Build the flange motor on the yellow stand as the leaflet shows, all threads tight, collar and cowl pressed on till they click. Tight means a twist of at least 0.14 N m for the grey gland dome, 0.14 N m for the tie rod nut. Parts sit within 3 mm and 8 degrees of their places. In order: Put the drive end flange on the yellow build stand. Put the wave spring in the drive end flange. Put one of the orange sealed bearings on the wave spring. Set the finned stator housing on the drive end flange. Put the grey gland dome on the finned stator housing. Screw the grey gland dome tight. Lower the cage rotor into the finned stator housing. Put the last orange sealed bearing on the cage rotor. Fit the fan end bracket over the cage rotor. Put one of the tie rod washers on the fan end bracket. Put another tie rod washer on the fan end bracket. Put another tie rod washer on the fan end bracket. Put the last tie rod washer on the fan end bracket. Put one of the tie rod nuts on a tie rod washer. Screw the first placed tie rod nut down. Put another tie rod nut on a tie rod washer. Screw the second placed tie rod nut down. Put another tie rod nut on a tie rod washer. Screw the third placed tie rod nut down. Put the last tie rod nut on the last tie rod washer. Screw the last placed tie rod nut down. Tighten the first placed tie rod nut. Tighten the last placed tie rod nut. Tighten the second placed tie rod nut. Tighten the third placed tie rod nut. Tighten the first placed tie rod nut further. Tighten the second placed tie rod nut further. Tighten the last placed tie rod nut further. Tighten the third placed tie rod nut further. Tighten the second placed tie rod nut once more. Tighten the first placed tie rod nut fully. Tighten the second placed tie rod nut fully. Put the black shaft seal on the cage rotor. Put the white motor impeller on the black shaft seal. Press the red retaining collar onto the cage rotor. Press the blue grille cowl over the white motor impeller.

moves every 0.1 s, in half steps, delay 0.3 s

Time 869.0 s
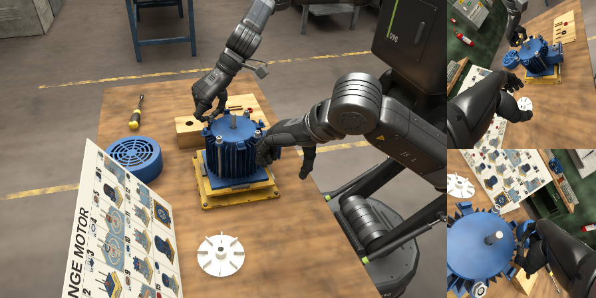C539 R488630439496599510421503439002t518534606i519558608m507545563r490543556l478542551e541568522 L531611375498600503572504431060t515490625i521416626m504416625r487415622l472413609e613601347

R510500494499506498500
hold
R510500494502500499500
hold
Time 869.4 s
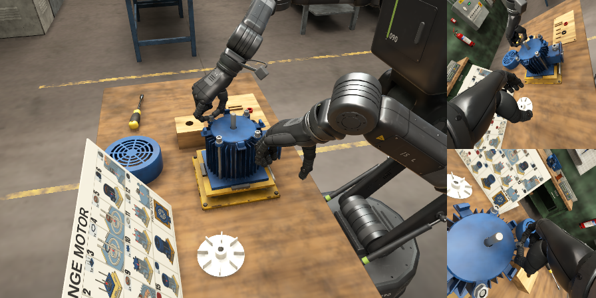C539 R489630439497600509418503443002t519534606i519558608m507545563r490543556l478542551e541568521 L531611375498600503572504431060t515490625i521416626m504416625r487415622l472413609e613601347

hold
R510500494500502500500t503515492
R509500492500504500500
R510500494500506500500
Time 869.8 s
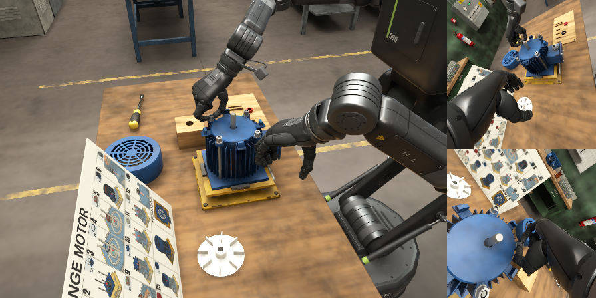C539 R489630439497599510418503443003t521534606i519558608m507545563r490543556l478542551e541568521 L531611375498600503572504431060t515490625i521416626m504416625r487415622l472413609e613601347

R510500494500506500500
R509500495
hold
hold
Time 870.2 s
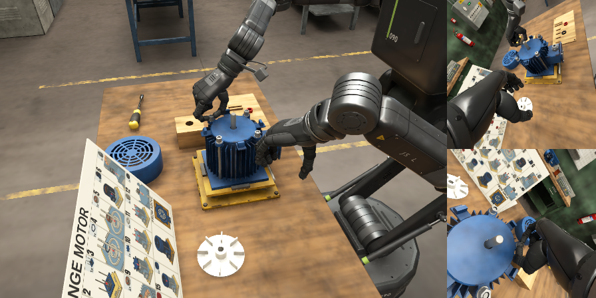C539 R489630439497599510415503447002t521534606i519558608m507545563r490543556l478542551e541568520 L531611375498600503572504431060t515490625i521416626m504416625r487415622l472413609e613601347

R510498494499494498500t501508497i501492496
R509498492499490498500t500499500i500499500
R509498492499488498500i500501500
R509496495500490500500t500498500i500502500
R504494500498492501500t500497500i500502499
